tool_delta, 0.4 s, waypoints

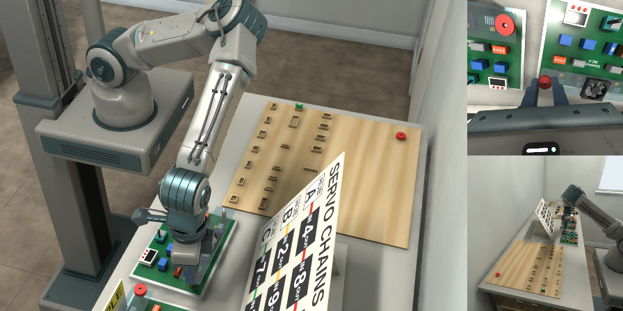R -78 921 680, 0 100 0, 8 0 100, 22. Base. Camera 1835, 0 67 74, 100 0 0

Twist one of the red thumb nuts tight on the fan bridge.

R500500500500500504478 B500500500
